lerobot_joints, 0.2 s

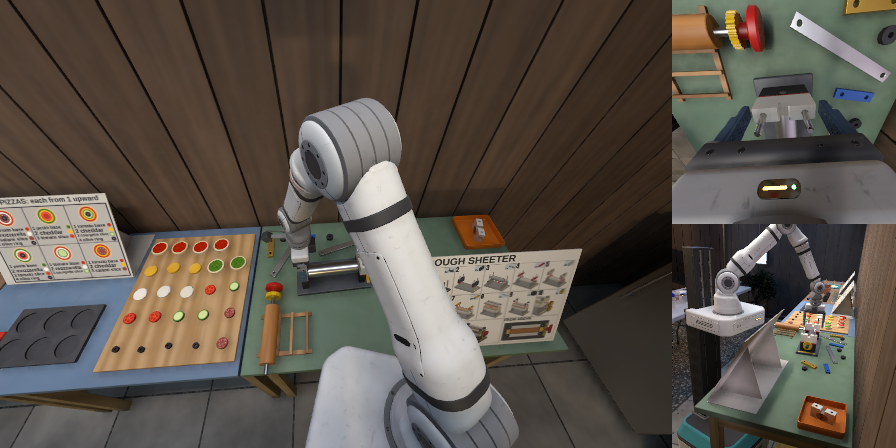R joints -46 39 112 0 28 117, 403 356 108, 0 0 -100, 95 32 0, 98. Torso joints 602. Base. Camera 0 166 810, 64 13 -76, 20 -98 0
{"j1.pos": -46.0, "j2.pos": 39.4, "j3.pos": 112.0, "j4.pos": 0.2, "j5.pos": 28.5, "j6.pos": 117.2, "grip.pos": 89, "t1.pos": 602.3, "forward.pos": 0.0, "left.pos": 0.0, "turn_left.pos": 0.0}

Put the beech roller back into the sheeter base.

{"j1.pos": -46.0, "j2.pos": 39.1, "j3.pos": 112.1, "j4.pos": 0.2, "j5.pos": 28.7, "j6.pos": 117.2, "grip.pos": 89, "t1.pos": 602.3, "forward.pos": 0.1, "left.pos": 0.0, "turn_left.pos": 0.0}
